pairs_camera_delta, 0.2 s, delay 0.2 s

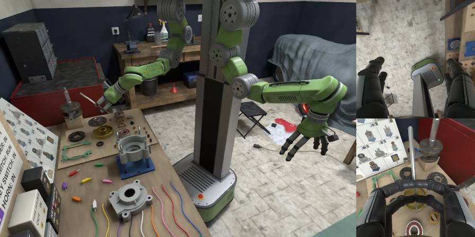R -390 -57 1012, -75 53 39, 7 -52 85, 0, tips 19 -5 127, 18 5 128, -18 7 130, -18 -8 131. L 474 128 776, 1 85 52, -98 11 -17, 126, tips 18 74 147, 18 -74 147, -18 -74 147, -18 74 147. Base. Camera 645, -1 -85 -52

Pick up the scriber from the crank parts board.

R: position x=+73 y=+57 z=-10 rotation rx=-2.6 ry=+15.9 rz=-16.7 thumb thumb_x=+0 thumb_y=+12 thumb_z=-9 index index_x=+0 index_y=-19 index_z=-15 middle middle_x=+0 middle_y=-23 middle_z=-19 ring ring_x=+0 ring_y=+23 ring_z=-19 | base forward=+0 left=+0 turn_left=+0.0
